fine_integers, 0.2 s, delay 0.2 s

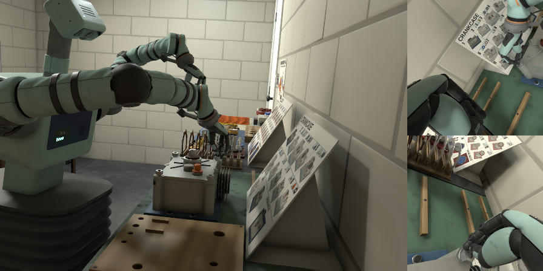R 494 195 982, 0 1 -100, 60 80 0, 0, tips 12 46 99, 19 42 103, 2 48 105. L 362 360 1144, 0 0 -100, -98 19 0, 0, tips 18 -37 67, 14 -40 105, 5 -37 62. Camera 741 -872 1241, -26 95 -18, 96 28 6
49358,19544,98244,-10012,-29745,-94,0,1223,4562,9873,1895,4246,10338,173,4843,10541,36205,36031,114365,19932,-24268,37,0,1792,-3691,6742,1448,-3989,10452,491,-3677,6246

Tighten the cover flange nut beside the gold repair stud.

49518,19098,97944,-9995,-29767,7,2285,1302,2178,10495,1756,5693,10482,288,5649,10528,36351,35858,114350,19927,-24267,21,0,1788,-3695,6748,1419,-4043,10478,488,-3706,6216
